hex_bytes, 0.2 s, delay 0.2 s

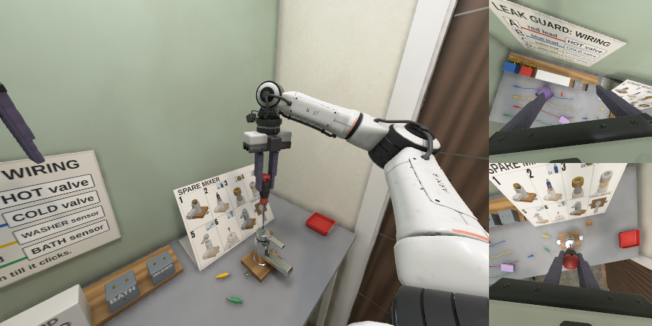R 63 234 454, -1 100 4, 92 0 39, 31. L -398 95 212, -16 95 27, 42 -19 89, 128. Base. Camera 554, 0 33 94, 100 0 0

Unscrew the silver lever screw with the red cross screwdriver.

7FC80A8057D37FACDCFFA800800800800800800000800800800
